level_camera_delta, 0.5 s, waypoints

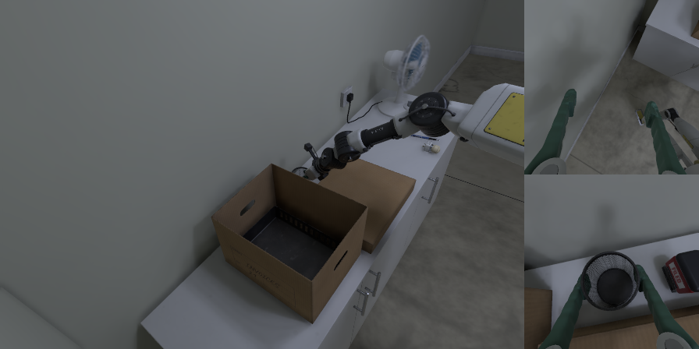R 61 953 1005, -47 77 44, 68 0 73, 80. L 377 494 -215, -41 91 4, 34 11 93, 124. Camera 1018, -7 67 74, 99 11 0

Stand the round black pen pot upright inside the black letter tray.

R497413482500500500483 L500500500
